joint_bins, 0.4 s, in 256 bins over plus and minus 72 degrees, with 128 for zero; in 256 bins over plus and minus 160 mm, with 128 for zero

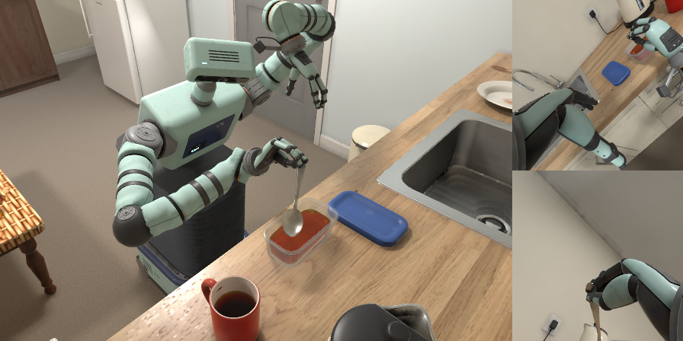R joints 97 63 -54 125 117 99 -121, 654 -129 139, 100 1 -1, 1 -10 99, 0, tips 13 35 104, 21 43 106, 5 43 105. L joints 168 62 -86 100 144 -116 112, 503 66 164, 0 0 -100, -100 0 0, 81, tips 13 10 103, 18 -89 104, 3 -90 105. Torso joints 35. Camera 1048 -659 616, -56 57 -60, 71 70 0

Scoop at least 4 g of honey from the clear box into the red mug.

136 94 126 100 100 159 90 0 128 128 128 128 128 128 128 128 128 128 128 128 128 128 128 128 255 128 128 128 128 128 128 128 128 128 128
